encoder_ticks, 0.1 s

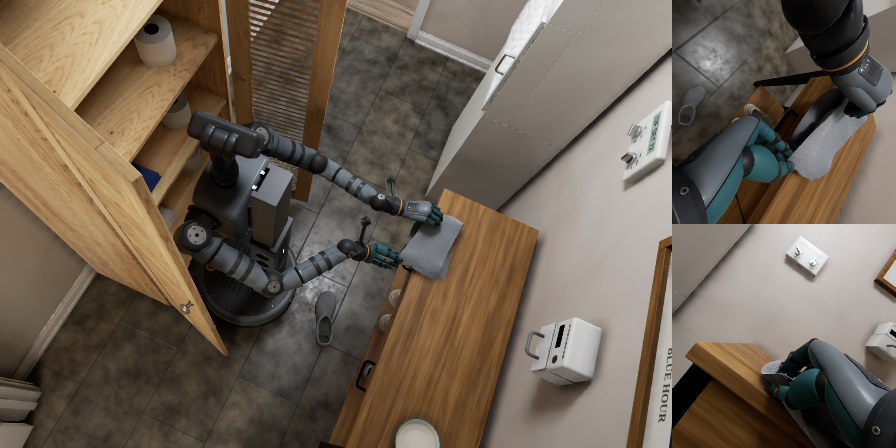R joints -46 24 -148 60 34 -26 -73, -594 -304 837, -74 -16 -65, -63 -15 76, 7, tips 19 34 125, 21 57 125, 4 56 125, -12 54 121, -28 53 109. L joints -65 4 -111 64 -34 -48 105, -524 -107 838, -98 -12 -14, -18 52 83, 2, tips 14 -35 126, 20 -53 126, 4 -52 126, -13 -47 122, -28 -49 109. Torso joints 603. Camera -346 549 2402, 4 -39 -92, -91 -39 13
1525,2323,365,2733,2433,1749,1221,7,19,34,125,21,57,125,4,56,125,-12,54,121,-28,53,109,1309,2089,790,2780,1661,1504,3240,2,14,-35,126,20,-53,126,4,-52,126,-13,-47,122,-28,-49,109,603

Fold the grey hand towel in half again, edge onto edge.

1524,2323,368,2725,2431,1749,1224,0,16,53,118,21,49,123,5,51,123,-12,54,121,-27,53,109,1321,2094,792,2811,1691,1486,3200,0,17,-56,119,20,-42,122,4,-46,123,-13,-47,122,-28,-50,109,603
